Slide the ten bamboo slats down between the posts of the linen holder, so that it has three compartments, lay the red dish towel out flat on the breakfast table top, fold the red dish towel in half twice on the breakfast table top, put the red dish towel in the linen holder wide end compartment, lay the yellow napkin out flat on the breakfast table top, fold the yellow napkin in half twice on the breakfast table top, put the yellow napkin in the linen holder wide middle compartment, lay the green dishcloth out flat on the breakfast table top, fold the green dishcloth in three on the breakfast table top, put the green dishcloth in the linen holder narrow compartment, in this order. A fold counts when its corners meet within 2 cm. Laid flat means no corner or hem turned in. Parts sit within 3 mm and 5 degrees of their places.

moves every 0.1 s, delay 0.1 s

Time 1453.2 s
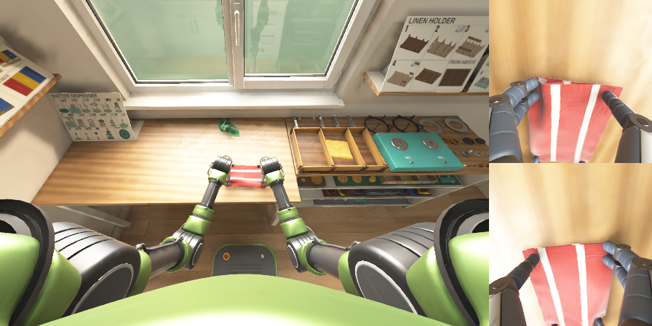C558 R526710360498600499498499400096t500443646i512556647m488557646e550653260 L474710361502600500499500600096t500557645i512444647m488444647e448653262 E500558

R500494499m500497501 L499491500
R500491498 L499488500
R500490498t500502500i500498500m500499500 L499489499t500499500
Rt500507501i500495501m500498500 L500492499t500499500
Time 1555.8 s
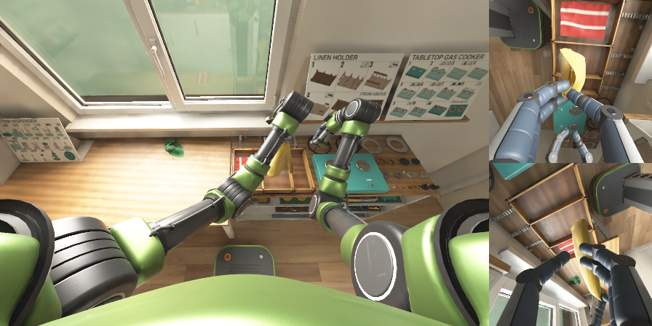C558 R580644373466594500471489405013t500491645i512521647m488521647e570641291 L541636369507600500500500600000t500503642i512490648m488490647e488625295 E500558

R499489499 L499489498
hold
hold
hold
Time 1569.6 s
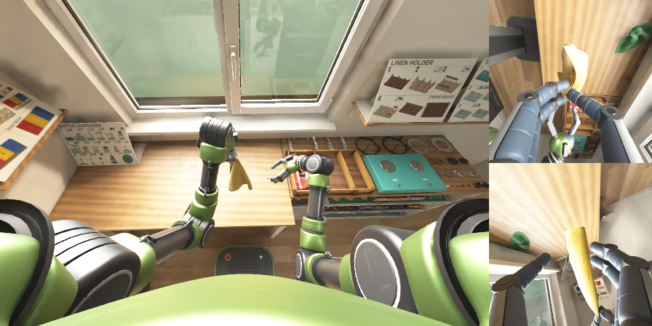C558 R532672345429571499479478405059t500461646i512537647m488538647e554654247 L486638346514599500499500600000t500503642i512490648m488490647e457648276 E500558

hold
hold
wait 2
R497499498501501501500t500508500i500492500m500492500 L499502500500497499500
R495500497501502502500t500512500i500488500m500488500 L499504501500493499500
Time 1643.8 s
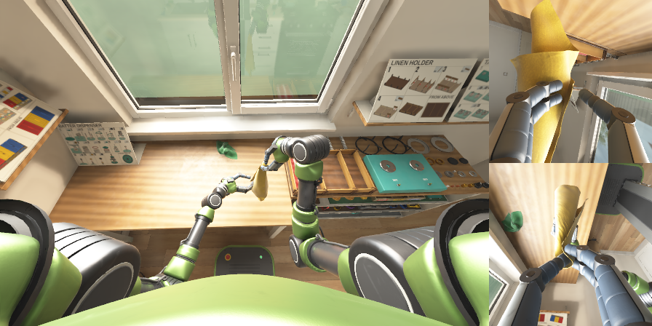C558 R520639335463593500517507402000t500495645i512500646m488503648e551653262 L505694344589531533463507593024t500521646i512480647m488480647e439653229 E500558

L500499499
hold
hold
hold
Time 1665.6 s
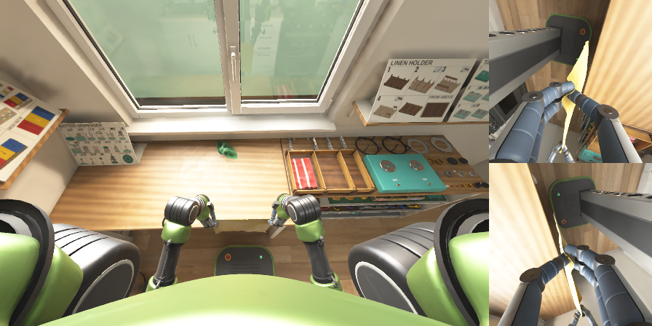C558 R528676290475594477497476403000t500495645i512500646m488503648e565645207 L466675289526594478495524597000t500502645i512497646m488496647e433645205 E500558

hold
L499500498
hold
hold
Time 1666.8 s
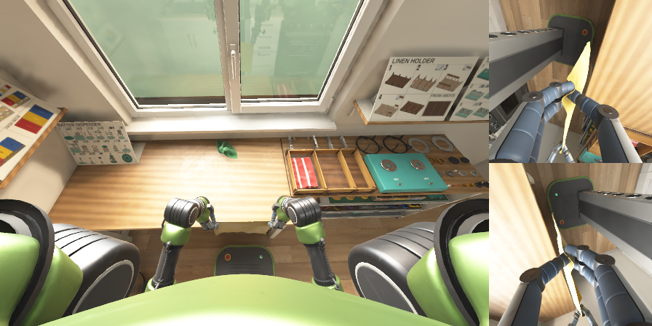C558 R528676288474594476497475403000t500495645i512500646m488503648e566644206 L467676287526594476495526597000t500502645i512497646m488496647e433643203 E500558

R501534500e499528498 L499534500e502528498
R501533499e499528498 L499532500e502528499
R501530499e499529499 L499530500e502529500
R501530499e498529499 L499530500e502530500
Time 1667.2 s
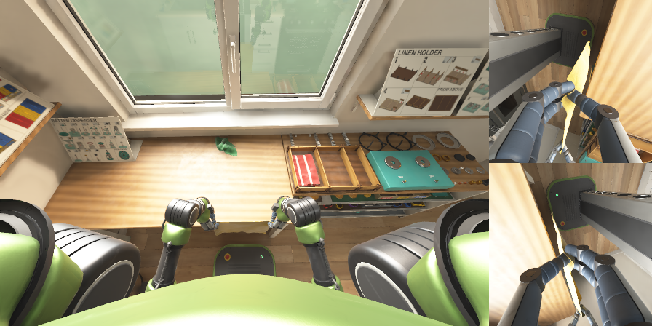C558 R528677288474594476497475403000t500495645i512500646m488503648e566643205 L467677287526594476495526597000t500502645i512497646m488496647e433642203 E500558

R501530500e498530500 L499530500e502530500
R501530500e498530500 L499530500e502530500
R501529500e498530500 L499529500e502530500
R501529500e498530500 L499529499e502530500
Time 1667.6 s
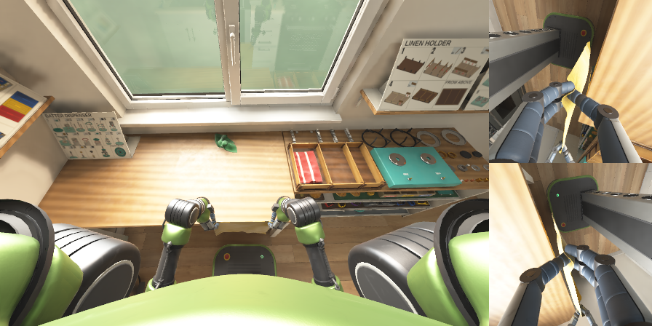C558 R528677288474594476497475403000t500495645i512500646m488503648e566643205 L467677287526594476495526597000t500502645i512497646m488496647e433642203 E500558

R501527500e498530501 L499527499e502530500
R501524500e498531502 L499523499e502531502
R501516500e498524502 L499516500e502524502
hold
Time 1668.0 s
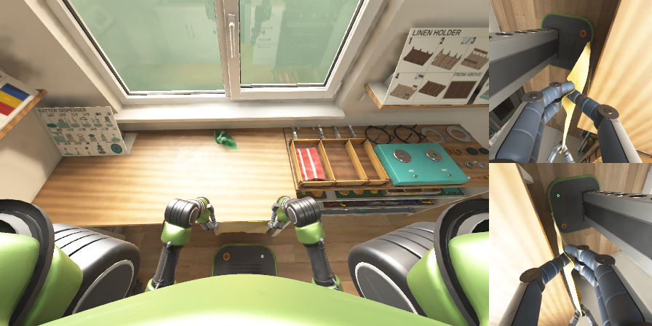C558 R528676288474594476497475403000t500495645i512500646m488503648e566643205 L466676287526594476495526596000t500502645i512497646m488496647e433642203 E500558

hold
hold
hold
hold
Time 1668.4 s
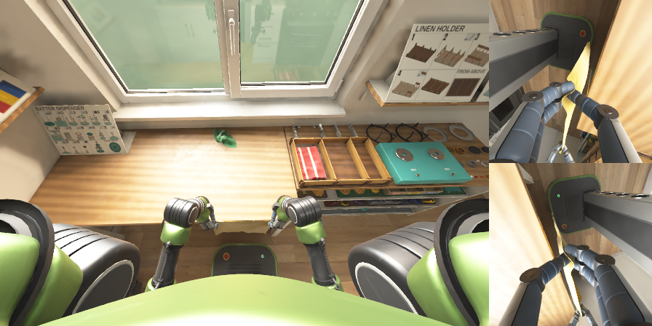C558 R528675288474594476497475403000t500495645i512500646m488503648e566645206 L467675287526594477495526597000t500502645i512497646m488496647e433644203 E500558

hold
R502505500 L500504499
R502510499 L500509499
R503517499 L500516499
R503522500 L499521499
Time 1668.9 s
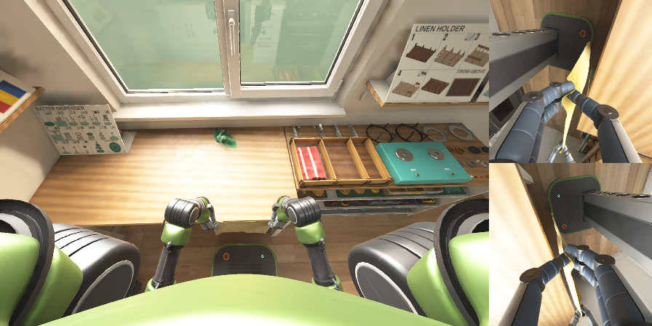C558 R528677288474594476497475403000t500495645i512500646m488503648e566644205 L467677287526594476495526597000t500502645i512497646m488496647e432644203 E500558

R503525500 L499524499
R503527501500500500500 L500525500
R502527501 L500526500
R502527500 L500526501
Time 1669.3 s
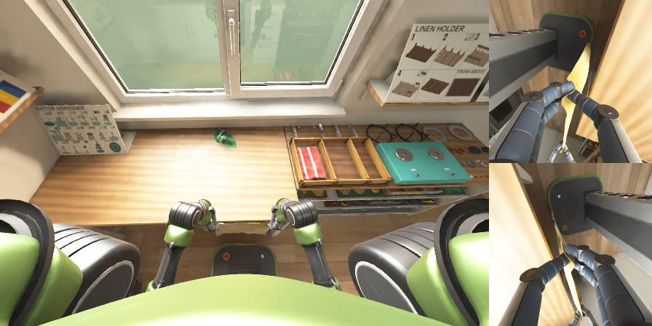C558 R529685288474594476497474403000t500495645i512500646m488503648e566643203 L467684287526594476495526596000t500502645i512497646m488496647e432643201 E500558

R501526500500500499500 L499527502499500500500
R500526501499500499500 L498528504499500501500
R500526505499500498500 L498528507498500501500
R500526511498500498500 L498527511498500502500
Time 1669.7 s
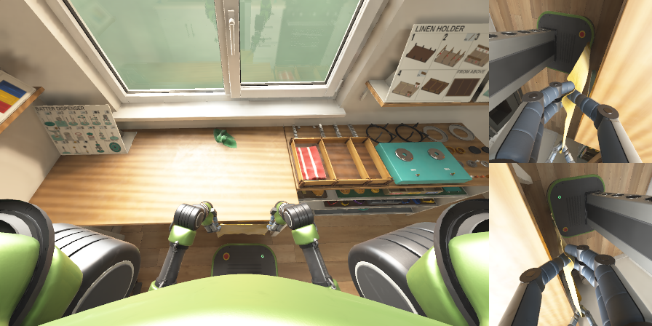C558 R529693288475594475497474404000t500495645i512500646m488503648e566643203 L467693288526593475495527596000t500502645i512497646m488496647e432642201 E500558

R501524516498499498500 L498525515
R501522520498499498500 L498522518498500502500
R501517522498499498500 L499517521
R501512523498500498500 L500512524498500502500
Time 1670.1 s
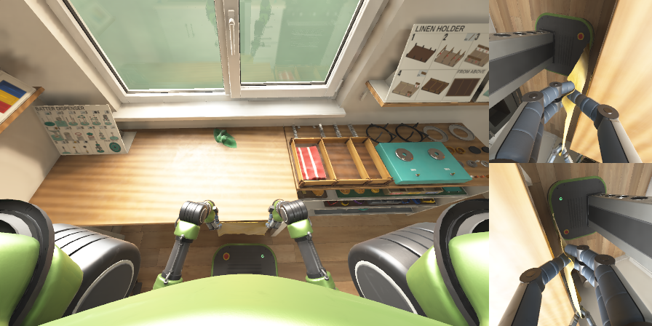C558 R529700293477593473497472404000t500495645i512500646m488503648e565645207 L467700292524593473495529596000t500502645i512497646m488496647e434645205 E500558

R501509525499500498500 L500509527
R500508528499500498500 L499507529499501502500
R500507532499500498500 L499506531499501502500
R500506535499500498500 L499505532499501502500
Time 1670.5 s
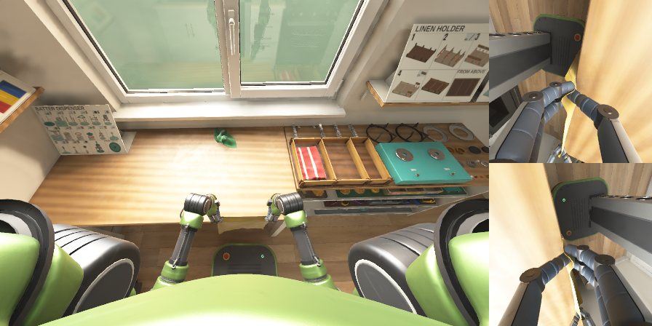C558 R528703301478593471497470405000t500495645i512500646m488503648e562649215 L467703300522593471495530595000t500502645i512497646m488496647e436649214 E500558

R500505536498500498500 L499504533498500502500
R500505536498500498500 L498503533
R499503535 L498501533
R500502533500499498500 L498500532499500501500
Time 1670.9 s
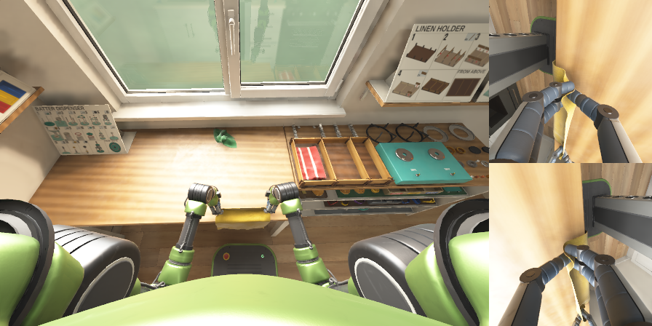C558 R528705312480593469497468405000t500495645i512500646m488503648e558652227 L467705310521593470495532595000t500502645i512497646m488496647e439652224 E500558

R500500531 L499500531
R500500529 L500501531
R500500530500500499500 L500501531500501501500
R500500530 L500500531
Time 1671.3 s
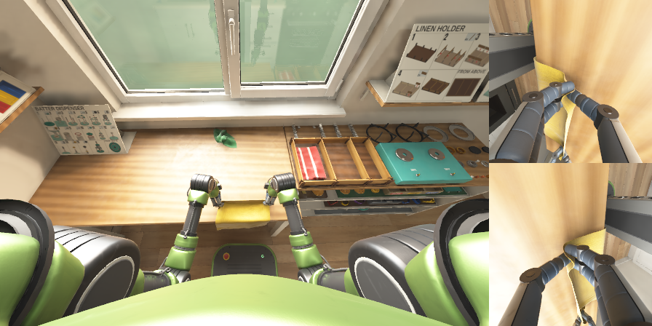C558 R528706321481593469497468405000t500495645i512500646m488503648e556654237 L467705320520593469495533594000t500502645i512497646m488496647e442654235 E500558

R500500531 L499499532
R500500531500499499500 L499499532
R501500531 L499500532
R501500530 L498500532500501500500
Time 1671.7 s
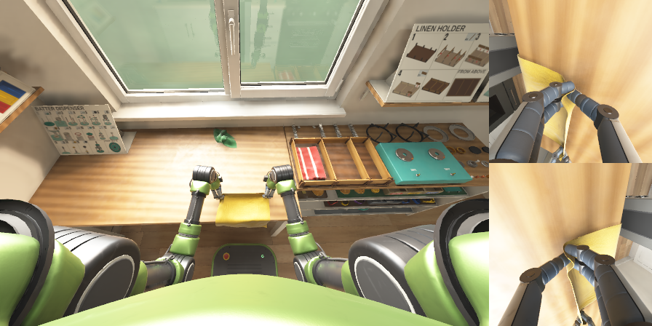C558 R528706331482593468497467406000t500495645i512500646m488503648e554654246 L466705330519593468495533594000t500502645i512497646m488496647e443654244 E500558

R501500530 L498500531
R502500529 L498500531500501501500
R502500530500499499500 L499501530
R502500530 L499501530500500501500
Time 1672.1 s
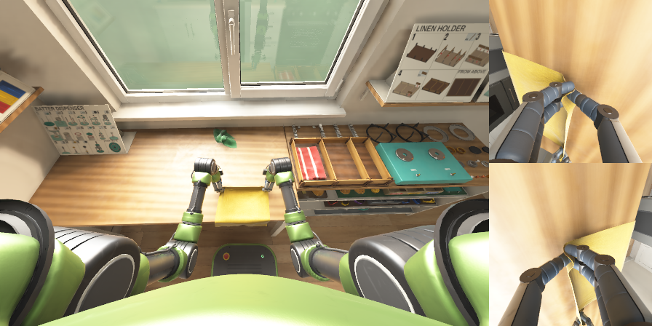C558 R528706340482593468498467406000t500495645i512500646m488503648e552654255 L466706339519593468496533594000t500502645i512497646m488496647e445654254 E500558

R501500530 L500501528
R501500529499500500500 L499500527
R501500529 L499501528500500500500
R501500529 L499501529
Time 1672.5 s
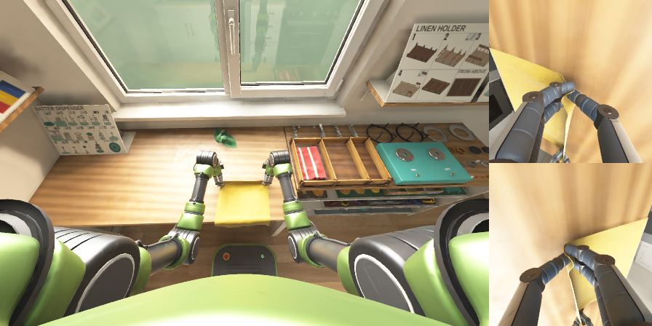C558 R528707349483593467498466406000t500495645i512500646m488503648e551652264 L466706348518593467496534594000t500502645i512497646m488496647e446653263 E500558

R502500528 L499501529499500500500
R502501528 L499500529
R502501527 L499500528
R501501526500500500500 L499500526
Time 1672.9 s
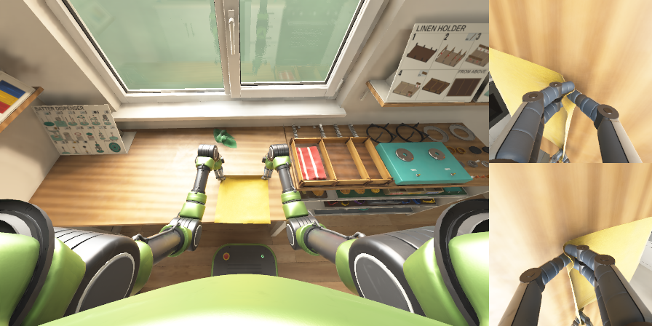C558 R528707358483593466498465406000t500495645i512500646m488503648e550650274 L466707357518592466496535594000t500502645i512497646m488496647e447650272 E500558

R501501522 L498500522
R501501517 L498500517
R501500510500500499500 L498500511500500500500
R501500505
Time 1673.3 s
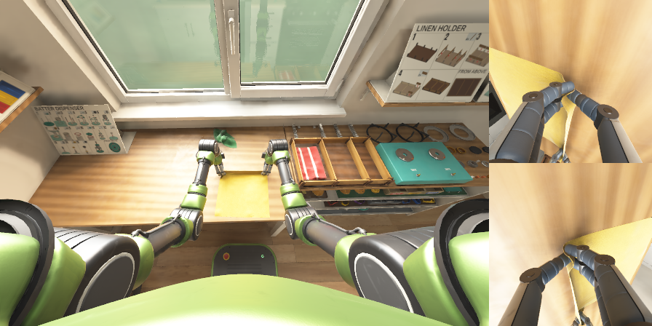C558 R528708365482592466499465406000t500495645i512500646m488503648e549647281 L466707364518592466496535594000t500502645i512497646m488496647e447647280 E500558

hold
hold
hold
R501499499
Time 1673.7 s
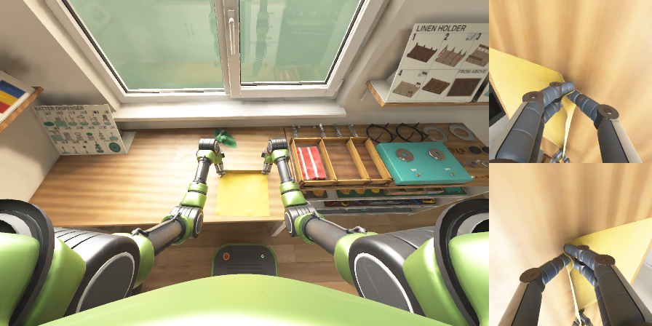C558 R528708366483592466498465406000t500495645i512500646m488503648e549646283 L466708365518592466496535593000t500502645i512497646m488496647e447647282 E500558

R501499500501500500500i500478487m500475485 L499499500501500500500i500521488
R501498502507501500500t500517489i500489493m500486491 L499499502507499501500t500483488i500511493m500513492
R501498504513502499500t500494498i500510499m500509498 L499498505514498501500t500507498i500491499m500493498
R502497506519503498500t500478500i500526500m500522499 L499497506520497502500t500524500i500480501m500485499
R501496506522504498500t500476502i500525501m500519500 L499496506522496502500t500525502i500479502m500478500
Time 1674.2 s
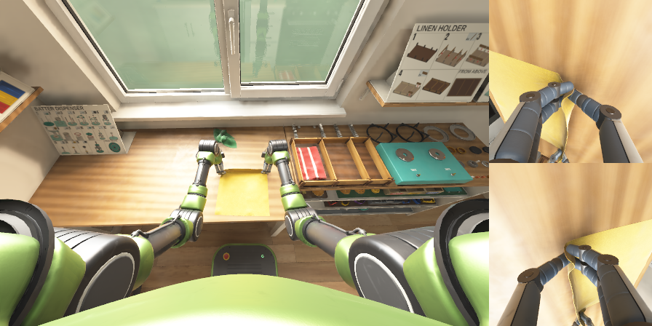C558 R528708367483595473497472404000t500493643i512505645m488507646e549647280 L466708366518595473495528596000t500505643i512494644m488492646e447648279 E500558

R500495505518503499500t500480502i500520501m500519500 L500496505518497501500t500522501i500480501m500480501
R500495504512502499500t500492500i500509500m500510500 L500496503512498501500t500509501i500490501m500489501
Rt500498500i500503500m500505500 L500497502t500503500
Li500499500
